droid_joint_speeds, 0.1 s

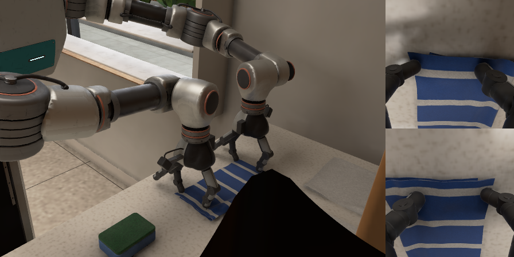R joints 79 1 -97 82 78 -82 -82, 579 75 19, 4 -1 -100, -96 26 -4, 59, tips 0 -36 145, 23 103 129, 0 41 146, -23 100 131. L joints 73 40 -82 72 -102 81 17, 634 274 18, 5 -1 -100, 96 -26 5, 57, tips 0 36 145, 23 -101 130, 0 -38 145, -23 -102 129. Torso joints 758. Base. Camera 866 -517 535, -40 79 -47, 88 48 5

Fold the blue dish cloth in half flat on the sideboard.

[0.00, -0.01, 0.00, 0.00, 0.00, -0.01, 0.01, 0.44, 0.000, 0.000, 0.000, 0.000, 0.000, 0.000, 0.000, 0.000, 0.000, 0.000, 0.000, 0.000, -0.01, 0.02, 0.00, 0.00, 0.00, -0.01, -0.02, 0.40, 0.000, 0.000, 0.000, 0.000, 0.000, 0.000, 0.000, 0.000, 0.000, 0.000, 0.000, 0.000, 0.000, 0.000, 0.000, 0.00]
